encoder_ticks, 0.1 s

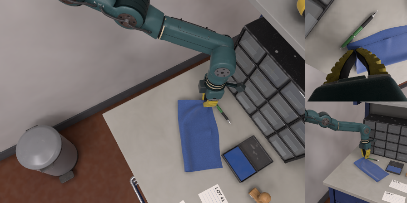R joints -50 10 45 22 -6 -75 -13, 360 295 32, 9 -4 -99, 90 -43 10, 0. Torso joints 465. Camera 567 -57 863, -34 20 -92, 49 87 1
1484,2163,2560,2293,1982,1192,1899,0,465

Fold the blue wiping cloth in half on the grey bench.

1482,2192,2538,2280,1981,1196,1918,0,465
